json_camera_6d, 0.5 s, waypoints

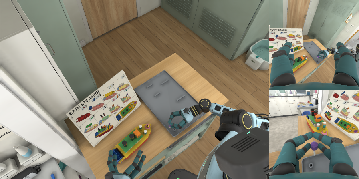R 211 199 1181, -87 48 14, -35 -78 51, 0, tips 19 -9 128, 19 4 126, -19 17 131, -19 -16 131. L -32 264 802, 21 -73 65, 89 -12 -43, 112, tips 19 66 131, 19 -66 131, -19 -66 131, -19 66 131. Base. Camera 1241, -6 -53 -85
{"right": {"position": [0.211, 0.199, 1.181], "rotation": [-0.355, -0.396, -0.847, -0.353, -0.782, 0.514], "gripper": 0.000, "thumb": [0.019, -0.009, 0.128], "index": [0.019, 0.004, 0.126], "middle": [-0.019, 0.017, 0.131], "ring": [-0.019, -0.016, 0.131]}, "left": {"position": [-0.032, 0.264, 0.802], "rotation": [-0.395, -0.674, -0.625, 0.894, -0.124, -0.431], "gripper": 0.112, "thumb": [0.019, 0.066, 0.131], "index": [0.019, -0.066, 0.131], "middle": [-0.019, -0.066, 0.131], "ring": [-0.019, 0.066, 0.131]}, "base": [0.000, 0.000, 0.000]}

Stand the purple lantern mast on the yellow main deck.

{"right": {"position": [0.103, 0.179, 1.169], "rotation": [-0.366, -0.462, -0.808, -0.114, -0.839, 0.532], "gripper": 0.000, "thumb": [0.019, -0.008, 0.128], "index": [0.019, 0.002, 0.125], "middle": [-0.019, 0.003, 0.125], "ring": [-0.019, -0.002, 0.125]}, "left": {"position": [-0.033, 0.264, 0.803], "rotation": [-0.395, -0.674, -0.625, 0.894, -0.124, -0.431], "gripper": 0.112, "thumb": [0.019, 0.066, 0.131], "index": [0.019, -0.066, 0.131], "middle": [-0.019, -0.066, 0.131], "ring": [-0.019, 0.066, 0.131]}, "base": [0.000, 0.000, 0.000]}
